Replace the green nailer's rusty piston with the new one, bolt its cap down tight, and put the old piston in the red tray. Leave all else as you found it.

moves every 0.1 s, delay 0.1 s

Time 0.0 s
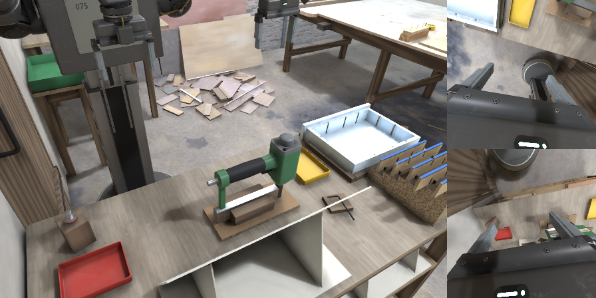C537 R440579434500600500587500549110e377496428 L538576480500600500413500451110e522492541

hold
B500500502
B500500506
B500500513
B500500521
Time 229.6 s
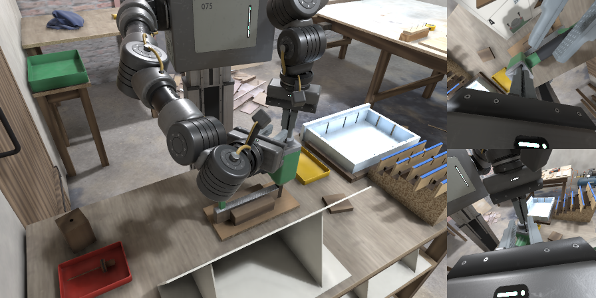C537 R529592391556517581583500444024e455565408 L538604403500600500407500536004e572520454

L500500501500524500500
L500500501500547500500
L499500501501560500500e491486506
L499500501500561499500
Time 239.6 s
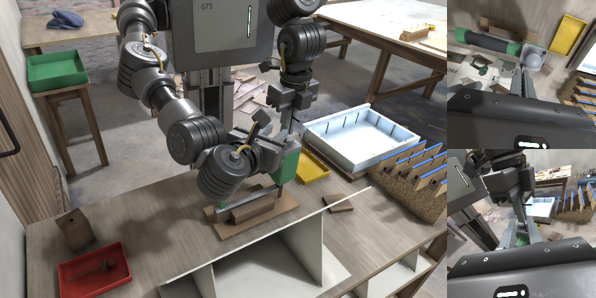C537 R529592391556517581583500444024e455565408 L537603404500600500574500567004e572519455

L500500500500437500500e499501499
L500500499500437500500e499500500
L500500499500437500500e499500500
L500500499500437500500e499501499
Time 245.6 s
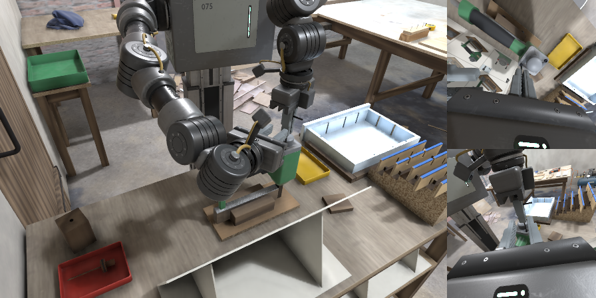C537 R529592391556517581583500444024e455565408 L537603404500600500547500588004e572519455

L500499499500437500500e499501500
L500500500500437500500e499500500
L500500500500437500500e500501500
L500500499500436500500e500501500
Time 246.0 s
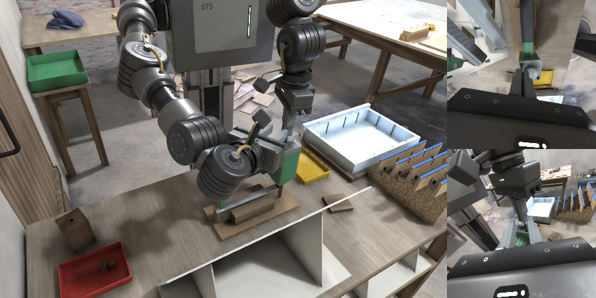C537 R529592391556517581583500444024e455565408 L537603404500600500461501592004e572519454

L501500499500436501500e500500500
L501500500500437500500e501500500
L501500500500437500500e501502499
L501501500500441500500
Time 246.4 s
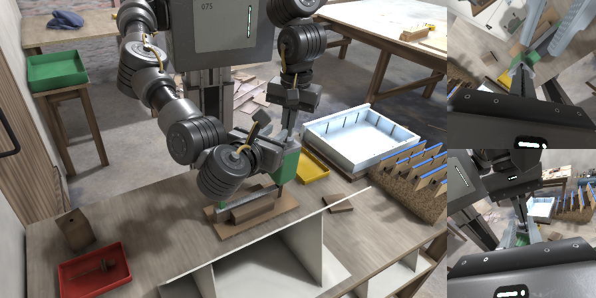C537 R529592391556517581583500444024e455565408 L538603403500600500404500527004e572520454

L501502500500462500500
L500502500500484500500
L499503500
L499504501
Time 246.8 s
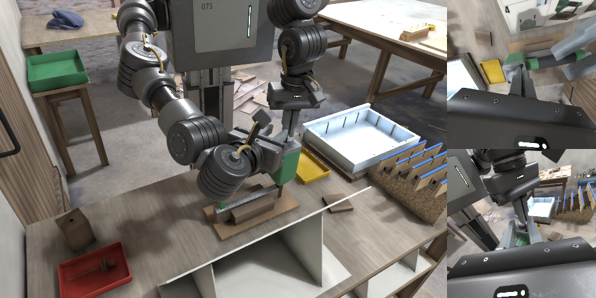C537 R529592391556517581583500444024e455565408 L538604403501600500400501493004e572522453

hold
hold
L499504500501500501500
hold
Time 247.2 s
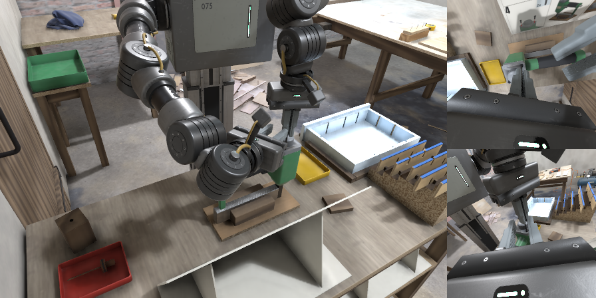C537 R529592391556517581583500444024e455565408 L538604403501600500400501493004e572522453

hold
L499503501
L499501501
hold
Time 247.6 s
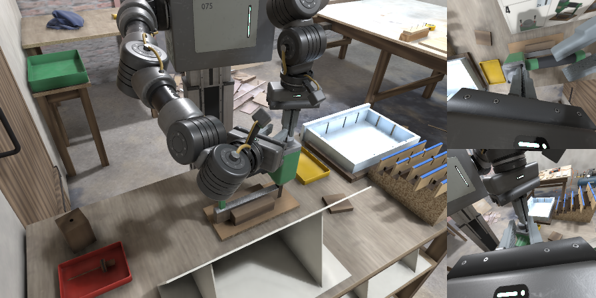C537 R529592391556517581583500444024e455565408 L538604403500600500400500493004e573522453

L499501501
L499501501
L499502501
L499503501
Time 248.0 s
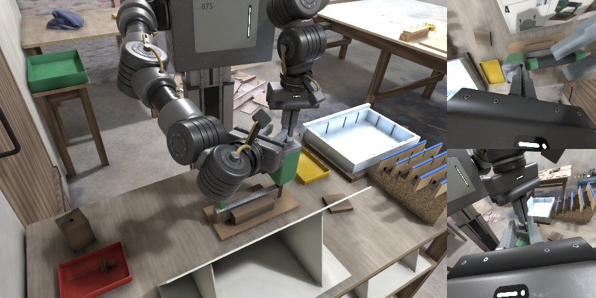C537 R529592391556517581583500444024e455565408 L538604403500600500400500493004e573522453

L500504501
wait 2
L500502501
L500501501e498497501
L501501500
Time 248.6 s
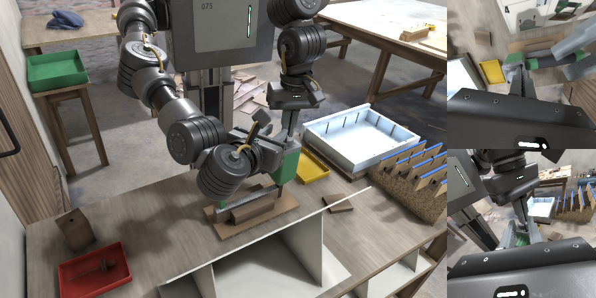C537 R529592391556517581583500444024e455565408 L538604403500600500400500493004e573522453

hold
L501501499
hold
hold
